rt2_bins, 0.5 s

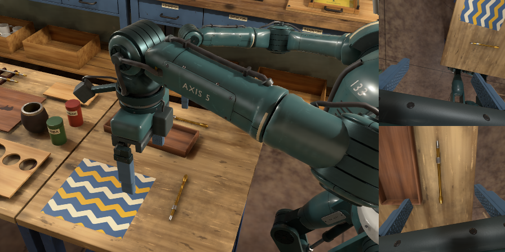R 567 -195 112, -2 2 -100, 13 -99 -2, 110. L 458 382 375, 0 0 -100, 0 -100 0, 110. Base. Camera 260 784 816, 23 -74 -63, -95 -32 4

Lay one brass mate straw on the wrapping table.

0 134 133 128 125 125 96 0 128 128 128 128 128 128 0 128 128 128
